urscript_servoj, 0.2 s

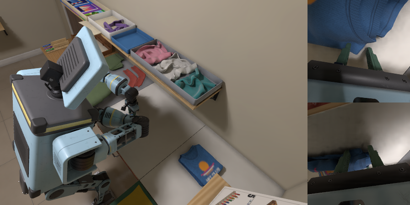R joints 95 0 -110 116 39 -97 122, 329 48 783, 47 1 -88, 0 100 0, 46. L joints 99 16 -95 87 77 -81 -107, 479 35 782, -5 0 -100, 0 100 0, 40. Torso joints 415. Base. Camera 63 -659 1831, 44 49 -75, 77 -64 3
servoj([1.6657, -0.0021, -1.9266, 2.0320, 0.6769, -1.6929, 2.1337]) # right
rq_move(148) # right
servoj([1.7289, 0.2763, -1.6564, 1.5144, 1.3472, -1.4104, -1.8745]) # left
rq_move(162) # left
set_torso([0.415])
set_base([0.000, 0.000, 0.0000])

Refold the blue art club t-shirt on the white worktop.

servoj([1.6618, -0.0007, -1.9310, 2.0252, 0.6711, -1.6867, 2.1313]) # right
servoj([1.7227, 0.2744, -1.6593, 1.5081, 1.3420, -1.4049, -1.8775]) # left
